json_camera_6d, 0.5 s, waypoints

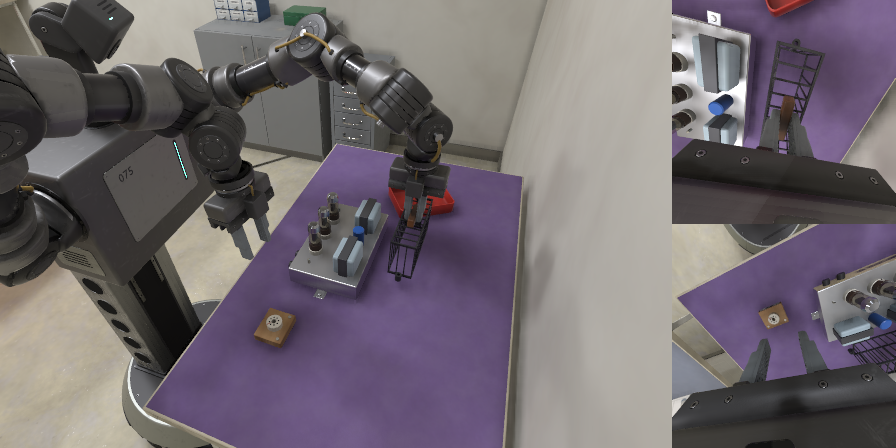R -144 35 707, 13 77 62, 50 -59 63, 40. L 167 -22 849, 3 74 67, 93 23 -29, 13. Camera 700, -3 -74 -67
{"right": {"position": [-0.144, 0.035, 0.707], "rotation": [-0.853, -0.229, 0.468, 0.504, -0.592, 0.628], "gripper": 0.040}, "left": {"position": [0.167, -0.022, 0.849], "rotation": [0.374, -0.627, 0.684, 0.927, 0.232, -0.294], "gripper": 0.013}}

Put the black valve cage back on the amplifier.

{"right": {"position": [-0.144, 0.035, 0.707], "rotation": [-0.853, -0.229, 0.468, 0.504, -0.593, 0.628], "gripper": 0.040}, "left": {"position": [0.109, -0.093, 0.802], "rotation": [0.373, -0.627, 0.684, 0.928, 0.231, -0.294], "gripper": 0.000}}
